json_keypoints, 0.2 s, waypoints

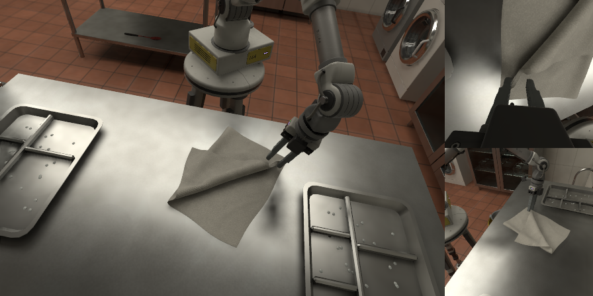R 529 -217 34, -26 -13 -96, -86 -42 29, 24. Camera 779 -623 577, -49 43 -76, 57 82 9
{"arm": {"points": [560.9, -201.4, 148.3, 548.3, -207.5, 27.1, 510.2, -226.2, 40.1]}}

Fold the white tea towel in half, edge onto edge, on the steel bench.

{"arm": {"points": [553.6, -208.5, 166.5, 543.1, -214.7, 45.1, 503.3, -229.9, 57.4]}}
